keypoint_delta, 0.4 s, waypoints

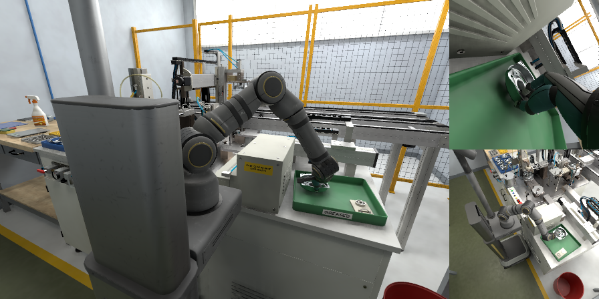R 370 440 752, 20 96 17, 23 -22 95, 0, tips 13 32 104, 20 42 105, 4 45 105. Base. Camera 470, 0 34 94, 100 0 0

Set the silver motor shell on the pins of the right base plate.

R527499470496500505490500506t501514494i497489495m500495498 B501500500
